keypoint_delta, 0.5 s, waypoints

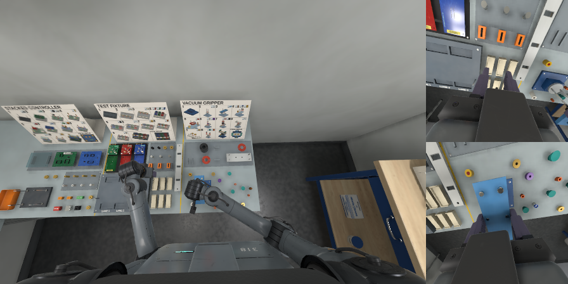R -75 822 -3, 0 100 0, 100 0 4, 56. L -353 822 77, 0 100 0, 100 0 3, 36. Base. Camera 980, 0 95 31, 100 0 0

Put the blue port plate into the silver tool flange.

R499510501512500500488500499 L500500500 B500500500
